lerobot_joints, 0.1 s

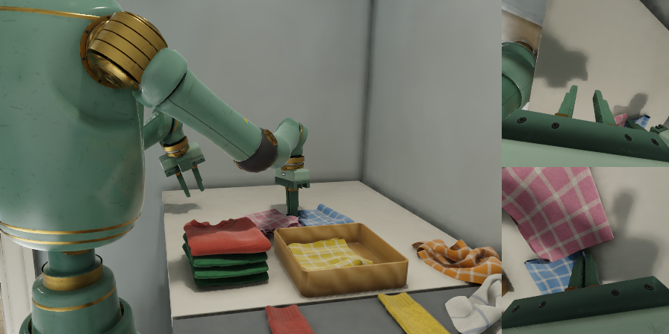R joints 56 7 -52 59 77 -119 91, 544 -116 817, -3 -11 -99, 23 97 -11, 4. L joints 9 7 -37 127 47 -138 -19, 360 93 862, 35 -2 -94, 89 -30 34, 30. Torso joints 348. Base. Camera -233 -977 1222, 58 78 -24, 81 -59 1
{"right_j1.pos": 56.0, "right_j2.pos": 6.7, "right_j3.pos": -51.9, "right_j4.pos": 59.5, "right_j5.pos": 76.5, "right_j6.pos": -119.0, "right_j7.pos": 91.4, "right_grip.pos": 3, "left_j1.pos": 8.6, "left_j2.pos": 7.1, "left_j3.pos": -37.3, "left_j4.pos": 127.5, "left_j5.pos": 47.3, "left_j6.pos": -138.0, "left_j7.pos": -19.0, "left_grip.pos": 28, "t1.pos": 348.1, "forward.pos": 0.0, "left.pos": 0.0, "turn_left.pos": 0.0}

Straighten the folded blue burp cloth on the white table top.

{"right_j1.pos": 55.8, "right_j2.pos": 6.8, "right_j3.pos": -51.9, "right_j4.pos": 59.7, "right_j5.pos": 76.5, "right_j6.pos": -119.1, "right_j7.pos": 91.5, "right_grip.pos": 0, "left_j1.pos": 8.6, "left_j2.pos": 7.0, "left_j3.pos": -37.3, "left_j4.pos": 127.4, "left_j5.pos": 47.3, "left_j6.pos": -138.1, "left_j7.pos": -19.0, "left_grip.pos": 28, "t1.pos": 348.1, "forward.pos": 0.1, "left.pos": 0.1, "turn_left.pos": 0.0}
